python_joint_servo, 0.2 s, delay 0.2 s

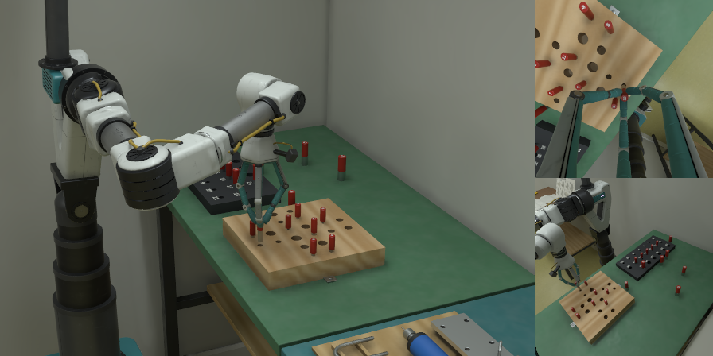R joints 105 97 -91 123 -86 101 25, 324 -414 967, -1 -2 -100, -100 -2 1, 8, tips 0 -10 198, 10 5 199, -10 5 199. Torso joints 314. Base. Camera -356 -1986 1819, 37 84 -40, 91 -41 0
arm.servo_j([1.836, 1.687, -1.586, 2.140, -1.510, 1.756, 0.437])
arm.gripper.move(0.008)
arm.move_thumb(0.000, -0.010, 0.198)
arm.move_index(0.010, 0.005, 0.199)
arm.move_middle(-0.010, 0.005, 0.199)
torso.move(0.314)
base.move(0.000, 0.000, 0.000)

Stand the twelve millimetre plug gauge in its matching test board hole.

arm.servo_j([1.816, 1.682, -1.600, 2.147, -1.529, 1.735, 0.446])
arm.gripper.move(0.000)
arm.move_thumb(0.000, -0.002, 0.195)
arm.move_index(-0.009, -0.003, 0.191)
arm.move_middle(0.008, -0.002, 0.192)
